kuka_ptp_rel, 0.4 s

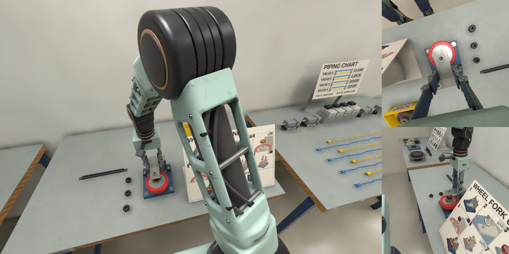R joints -24 25 -1 112 1 43 23, 441 180 142, 0 0 -100, 0 100 0, 39. Torso joints 451. Base. Camera 2 116 715, 73 -17 -66, -23 -97 0

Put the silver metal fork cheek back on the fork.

PTP_REL {A1 0.01, A2 1.08, A3 0.03, A4 0.28, A5 0.01, A6 -1.35, A7 0.00}
GRIP(27.7)
